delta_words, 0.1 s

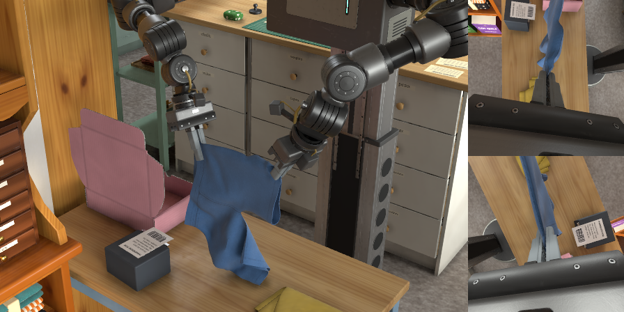R -80 821 1528, 25 91 -35, -77 -3 -64, 3. L 92 751 1320, -37 84 40, 77 3 64, 3. Base. Camera 1109, 0 47 88, 100 0 0

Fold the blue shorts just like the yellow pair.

R right 1 down 8 away 13 tipnear 1 ccw 1 tipleft 1 close 3 L right 4 down 8 away 15 tipnear 1 ccw 1 tipleft 1 close 3 B500500500
